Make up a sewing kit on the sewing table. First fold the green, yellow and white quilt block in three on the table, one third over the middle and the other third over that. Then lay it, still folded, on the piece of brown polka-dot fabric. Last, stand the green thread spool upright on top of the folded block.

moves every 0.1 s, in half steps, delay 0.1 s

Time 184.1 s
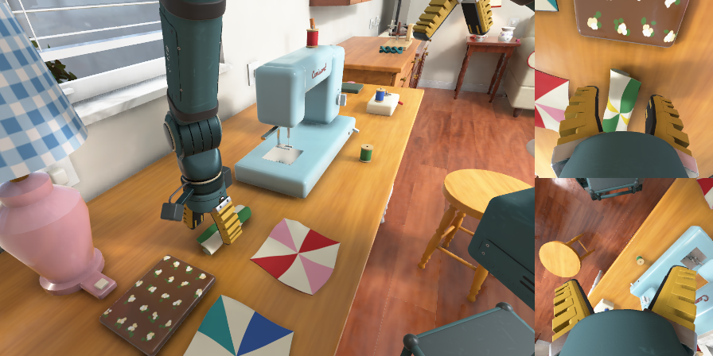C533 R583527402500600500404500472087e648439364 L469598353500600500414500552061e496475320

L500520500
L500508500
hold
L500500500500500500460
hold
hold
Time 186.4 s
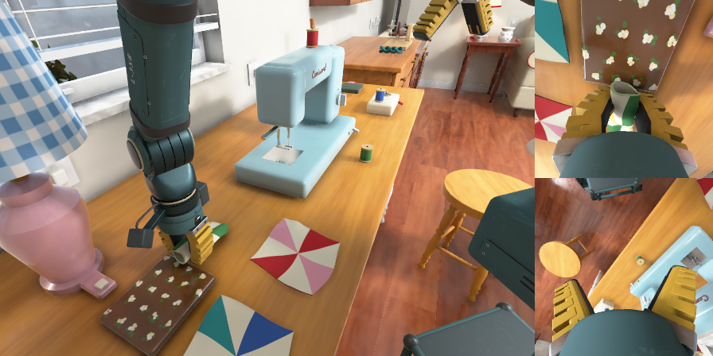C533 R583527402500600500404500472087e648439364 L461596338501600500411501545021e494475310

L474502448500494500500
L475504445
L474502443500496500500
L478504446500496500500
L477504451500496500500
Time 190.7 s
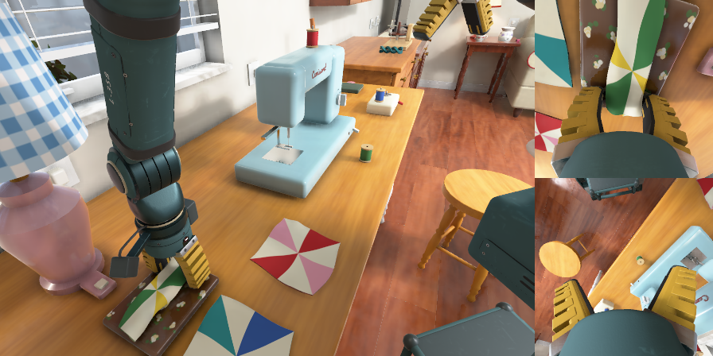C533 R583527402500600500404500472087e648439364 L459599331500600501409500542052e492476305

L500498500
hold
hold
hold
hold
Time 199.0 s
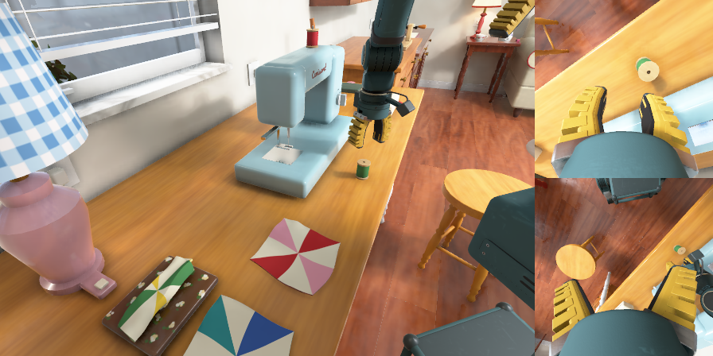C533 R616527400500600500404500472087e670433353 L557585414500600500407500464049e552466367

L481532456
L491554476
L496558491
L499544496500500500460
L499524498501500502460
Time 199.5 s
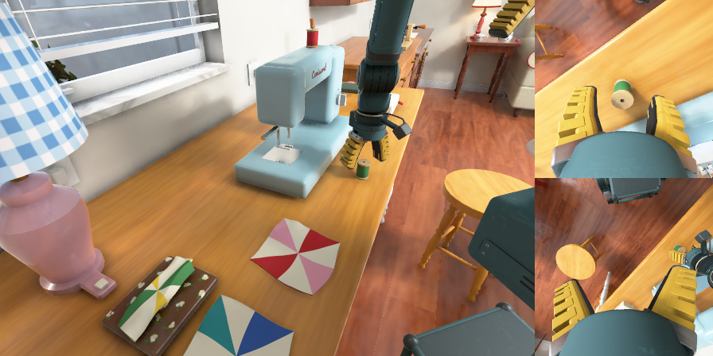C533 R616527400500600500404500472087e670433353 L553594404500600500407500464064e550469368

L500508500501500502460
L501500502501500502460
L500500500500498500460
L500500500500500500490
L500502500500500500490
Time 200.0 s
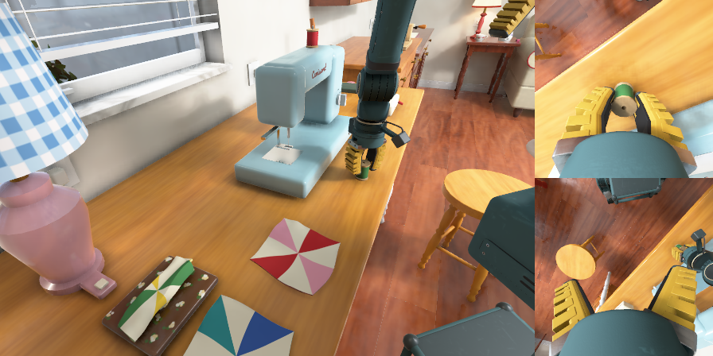C533 R616527400500600500404500472087e670433353 L553597404499600500407499464025e551471370

L500504500500500500490
L500504500500500500490
L500502500500500500490
L500502500500500500490
L500504500500500500490
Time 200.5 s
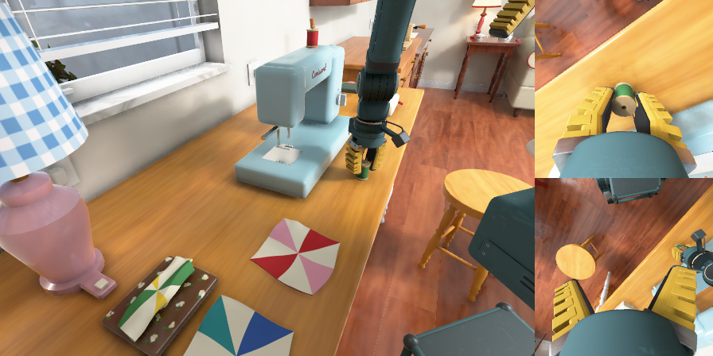C533 R616527400500600500404500472087e670433353 L553597404499600500407500464024e551471370

L500504500500500500491
L500502500500500500490
hold
hold
hold
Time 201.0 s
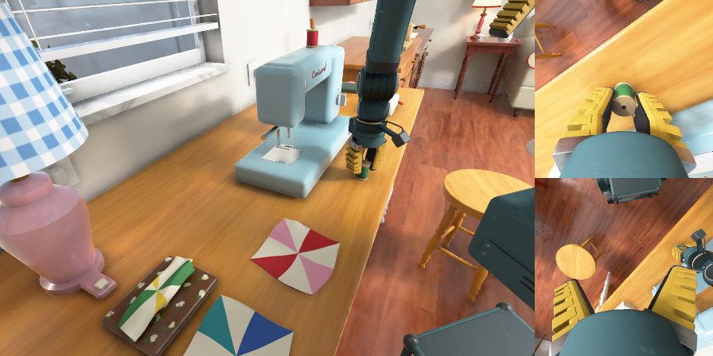C533 R616527400500600500404500472087e670433353 L553597404500600500407500464024e551471369

hold
hold
L500482500500504500500
L499460498500508500500
L494432496500512500500e480450458
L486416486498514501500
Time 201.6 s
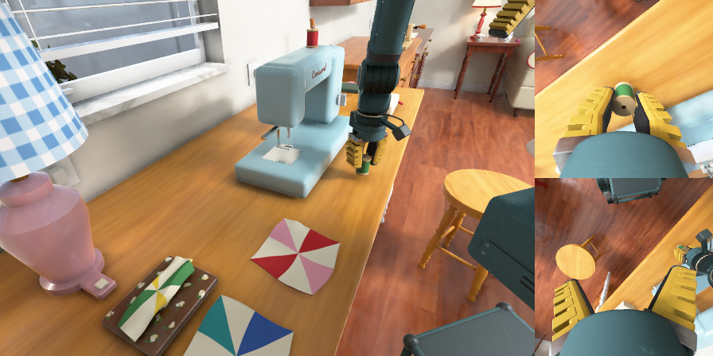C533 R616527400500600500404500472087e670433353 L553591404500600500405500468024e551468367

L466418466498516501500
L447436443500518500500
L432464427499518498500
L424484422499518498500
L420494419498520501500
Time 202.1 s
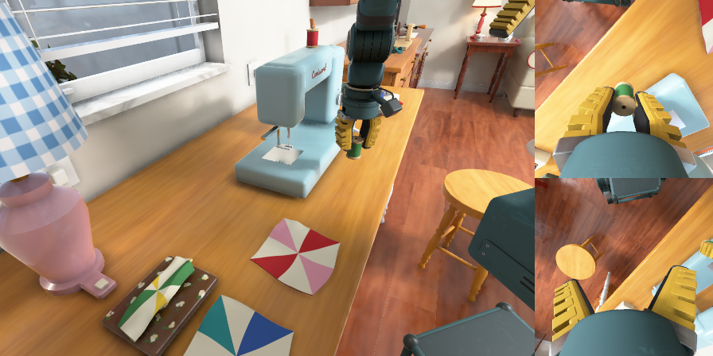C533 R616527400500600500404500472087e670433352 L541575391500600500402500483024e541453351

L425496419498520501500
L422496418500518500500
L420498419500518500500
L420498423498518501500
L417498427498518501500
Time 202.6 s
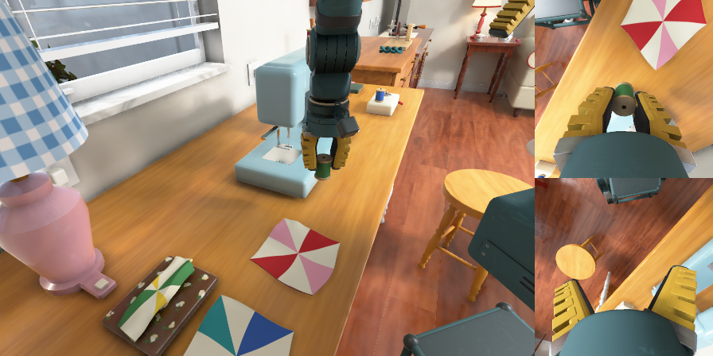C533 R616527400500600500404500472087e670433352 L520574370500600500400500500024e528449335

L414500430500518500500
L409502430500520500500
L411504433500518500500
L411504435500518500500
L411502435500518500500
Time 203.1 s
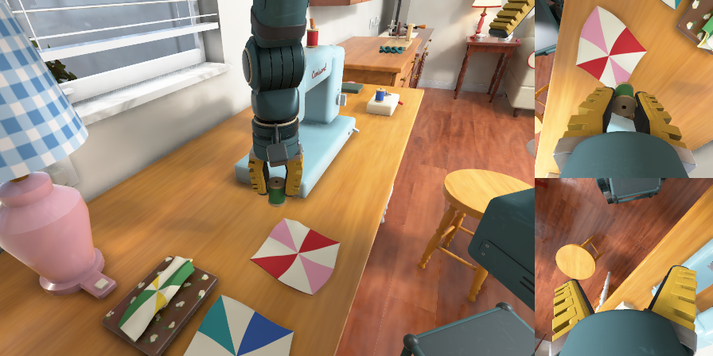C533 R616527400500600500404500472087e670433352 L498575352500600500401500516024e516450319

L411502433500518500500
L410502431501520502500
L411504433501520502500
L409504434500518500500
L409506434498518501500
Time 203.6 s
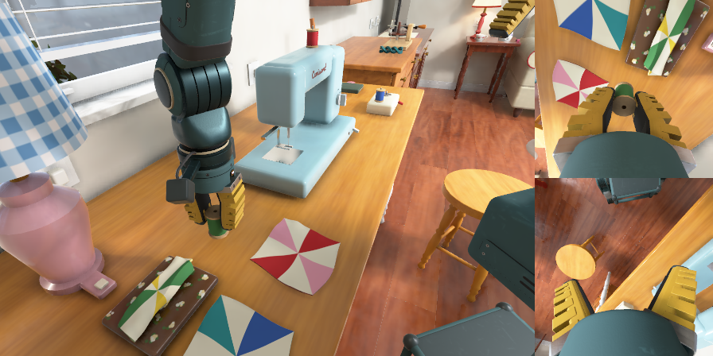C533 R616527400500600500404500472087e670433352 L474575334500600500406500533024e508454305

L418516441498516501500
L425526447500512500500
L443530462
L461526476
L481516490
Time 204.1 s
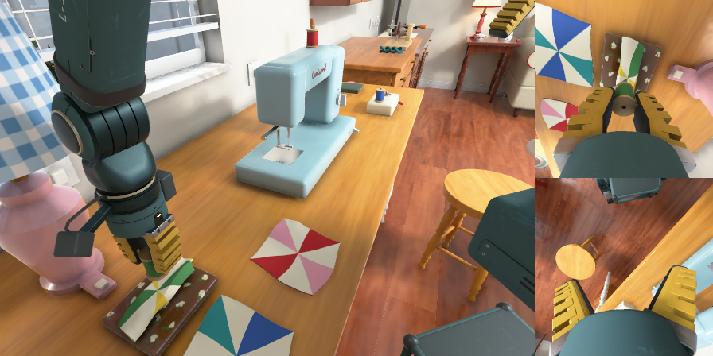C533 R616527400500600500404500472087e670433352 L456581321500600500409500542024e500463297

hold
hold
hold
hold
L500510500
L502522499
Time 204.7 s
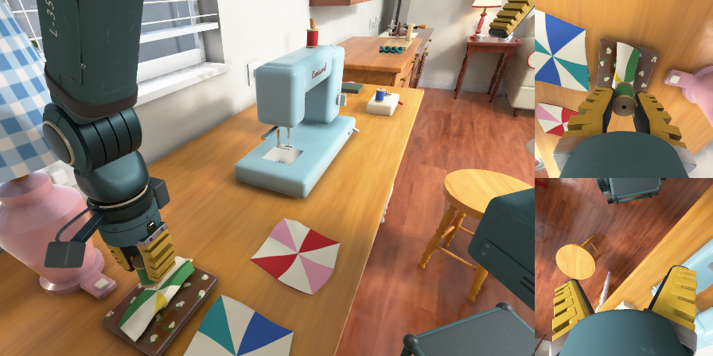C533 R616527400500600500404500472087e670433352 L454582320500600500409500542024e498465296

L502528499
L501526502
L501520502
L500514500
L500510500
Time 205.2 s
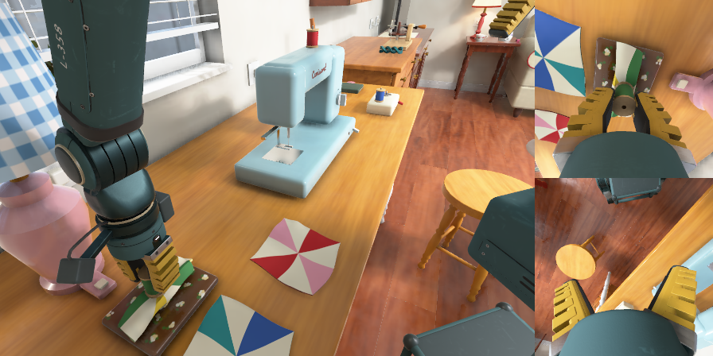C533 R616527400500600500404500472087e670433352 L454588320500600500409500542024e496469297

L500510500
L500508500
L500506500
L500504500
hold
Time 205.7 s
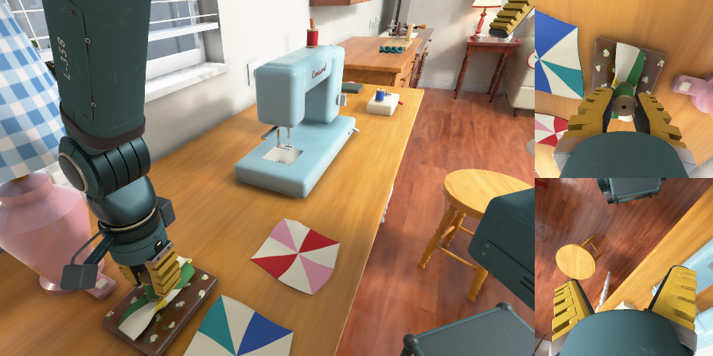C533 R616527400500600500404500472087e670433352 L454590320500600500409500542024e495470298

hold
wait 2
L500502500
L500504500
L500506500
hold
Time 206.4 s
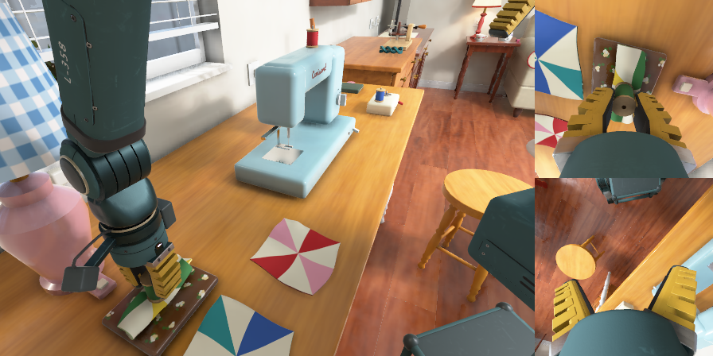C533 R616527400500600500404500472087e670433352 L454591320500600500409500542024e494471298

L500504500
L500504500
L502506499
L500506500
hold
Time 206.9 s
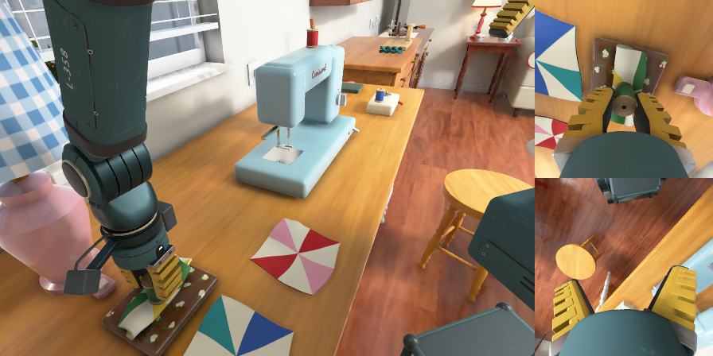C533 R616527400500600500404500472087e670433352 L454592320500600500409500542024e494472298

hold
L500500500
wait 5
L500498500
L502496499500502500510
L502496499500502500509
L500498500
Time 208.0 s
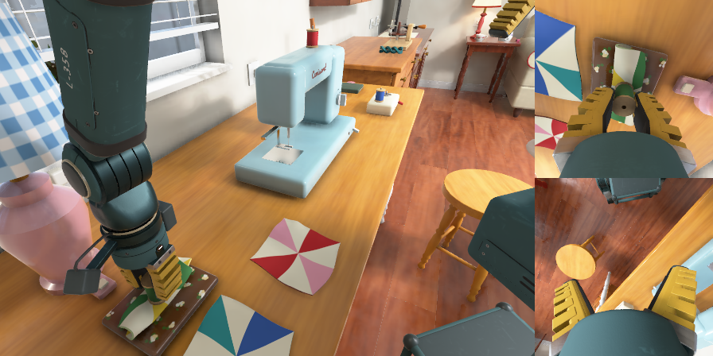C533 R616527400500600500404500472087e670433352 L454592320500600500409500542024e494471298

hold
L500500500500500500510
hold
L500500500
hold
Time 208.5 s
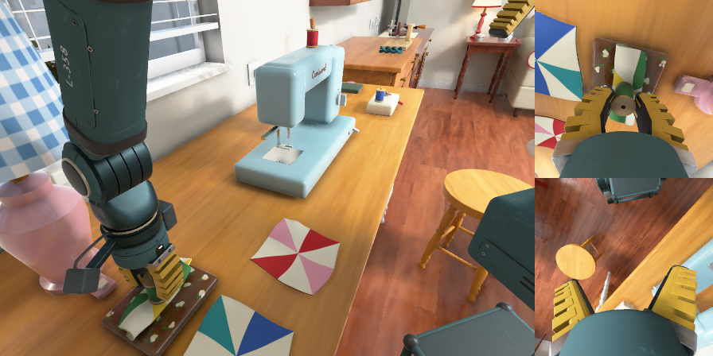C533 R616527400500600500404500472087e670433352 L454591320500600500410500543032e494471298

hold
hold
hold
L502500499500500500518
L504500499
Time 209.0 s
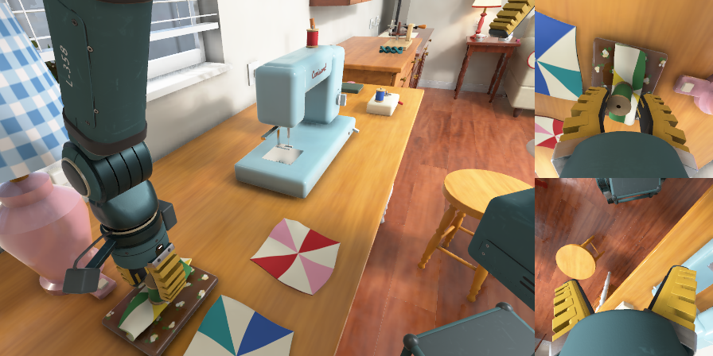C533 R616527400500600500404500472087e670433352 L454591320500600500410500543040e494471298

hold
hold
hold
hold
hold
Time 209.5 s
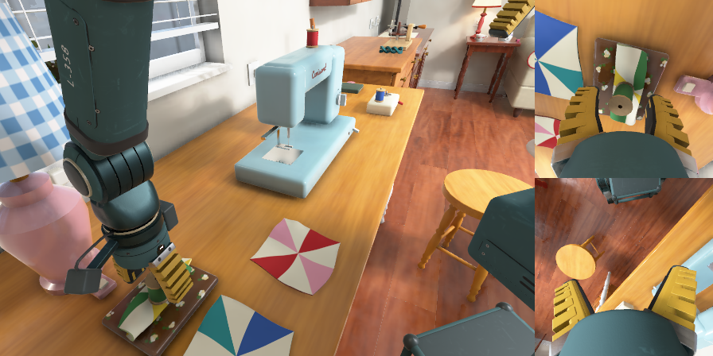C533 R616527400500600500404500472087e670433352 L455591320500600500410500543060e494471298

hold
L500500500500500500460
L500500500500500500460
L500500500500500500460
hold
L500500500500500500460
L500500500500500500463
hold
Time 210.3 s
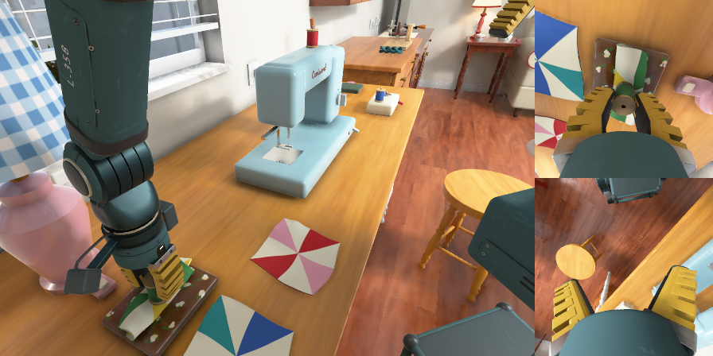C533 R616527400500600500404500472087e670433352 L455591320500600500410500543025e494471298

hold
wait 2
L500500500
L498496501500498500500
L496494501
L495496504
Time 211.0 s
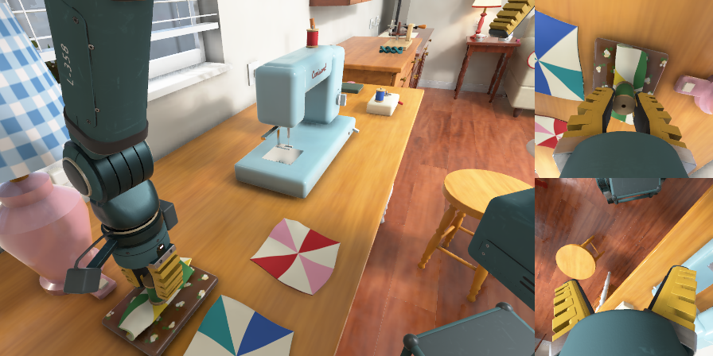C533 R616527400500600500404500472087e670433352 L455591320500600500409500542024e494471298

L493498505
L491500505
L493502505
L499504503
L500506500
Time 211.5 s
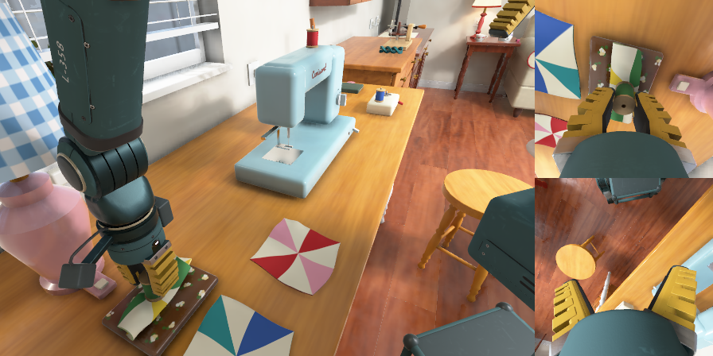C533 R616527400500600500404500472087e670433352 L453591321500600500409500542024e494471298

L500506500
L500506500
L500506500
L500500500
hold
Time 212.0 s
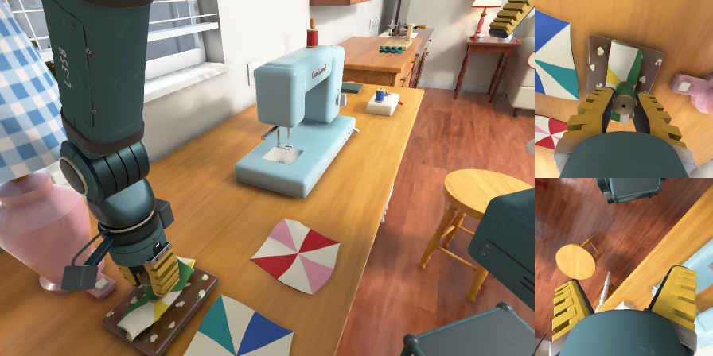C533 R616527400500600500404500472087e670433352 L453592321500600500409500542024e494472299

hold
hold
hold
hold
L501496497502500499500
L501492497
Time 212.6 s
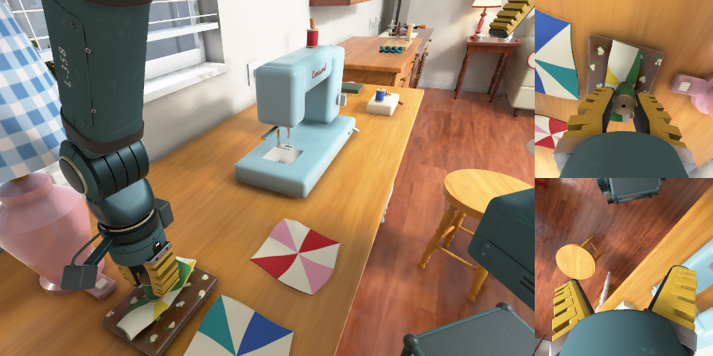C533 R616527400500600500404500472087e670433352 L453591321500600500409500542024e494472299

L502486499
L502482499
L504480499
L505482496
L507488495
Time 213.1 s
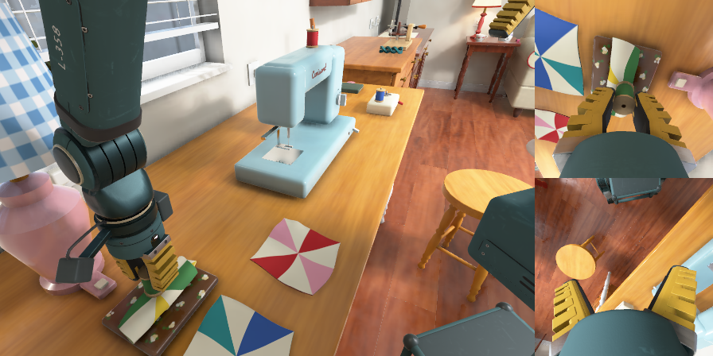C533 R616527400500600500404500472087e670433352 L454587321500600501409500542024e495469297

L509494495
hold
L501498497
hold
hold
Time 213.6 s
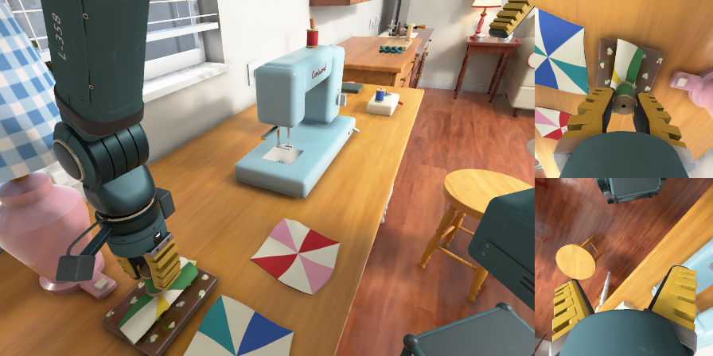C533 R616527400500600500404500472087e670433352 L455586320500600501409500542024e497467297

L499504503
L497508503497500499500
L499512503
L500514500
L500514500
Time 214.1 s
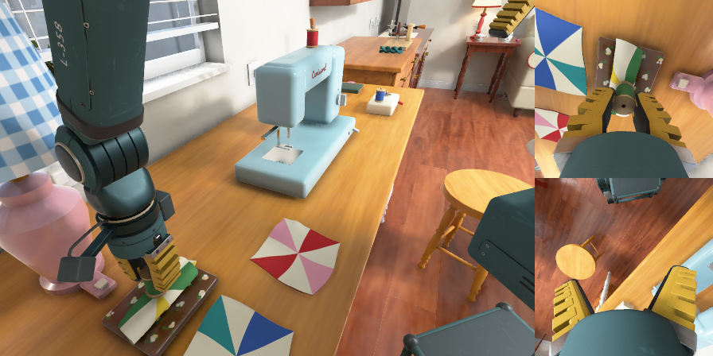C533 R616527400500600500404500472087e670433352 L455588320501600499409501542024e496468297

L500512500
L501510502
L501508502
L500506500
L500506500
